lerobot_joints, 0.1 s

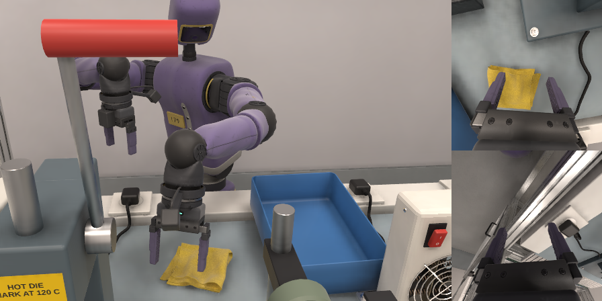R joints 111 7 -77 88 -80 104 -96, 355 46 110, 0 0 -100, 0 100 0, 68. L joints 107 51 -91 53 -96 81 29, 506 375 49, 25 12 -96, 46 -89 1, 68. Torso joints 207. Camera 870 755 468, -72 -57 -40, -62 78 2
{"right_j1.pos": 111.0, "right_j2.pos": 6.6, "right_j3.pos": -77.2, "right_j4.pos": 88.0, "right_j5.pos": -80.0, "right_j6.pos": 104.1, "right_j7.pos": -96.2, "right_grip.pos": 100, "left_j1.pos": 107.2, "left_j2.pos": 51.2, "left_j3.pos": -91.4, "left_j4.pos": 52.8, "left_j5.pos": -96.4, "left_j6.pos": 80.7, "left_j7.pos": 29.4, "left_grip.pos": 100, "t1.pos": 207.1}

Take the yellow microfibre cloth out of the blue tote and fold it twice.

{"right_j1.pos": 111.0, "right_j2.pos": 6.6, "right_j3.pos": -77.2, "right_j4.pos": 88.0, "right_j5.pos": -80.1, "right_j6.pos": 104.1, "right_j7.pos": -96.2, "right_grip.pos": 100, "left_j1.pos": 107.4, "left_j2.pos": 51.4, "left_j3.pos": -91.8, "left_j4.pos": 55.9, "left_j5.pos": -97.3, "left_j6.pos": 81.5, "left_j7.pos": 33.6, "left_grip.pos": 100, "t1.pos": 207.1}
